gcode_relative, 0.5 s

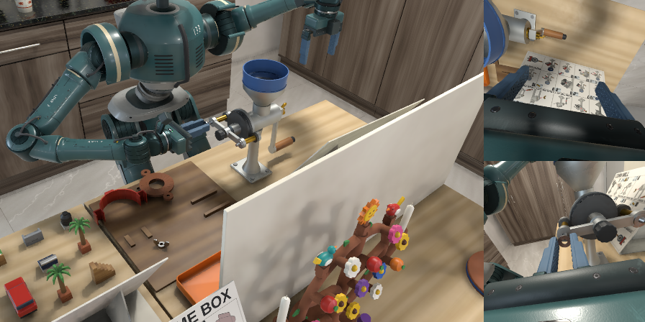R 344 -74 975, 0 100 -1, 100 0 1, 20. L 440 264 1150, 0 0 -100, 0 100 0, 110. Base. Camera 1192 -697 1682, -58 54 -62, 64 77 7

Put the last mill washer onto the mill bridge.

T1 G91 G1 X0.8 Y6.1 Z0.6 A0.0 B0.0 C0.0 S15.1
